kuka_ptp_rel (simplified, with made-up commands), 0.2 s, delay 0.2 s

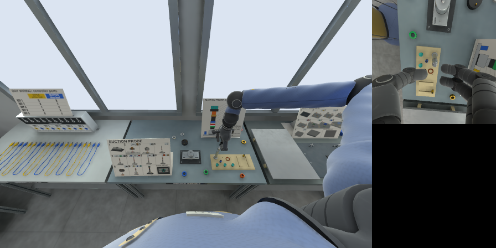R joints 85 59 -107 124 -73 -14 161, 557 -327 215, -1 0 -100, 99 -12 -1, 26, tips 0 -25 159, 15 24 160, -15 24 160. Torso joints 933. Base. Head -9 48. Camera 134 -21 947, 66 -10 -75, -16 -99 0

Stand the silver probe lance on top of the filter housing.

PTP_REL {A1 -2.55, A2 -0.57, A3 -0.35, A4 -1.60, A5 2.05, A6 -2.25, A7 -1.20}
GRIP(26.2)
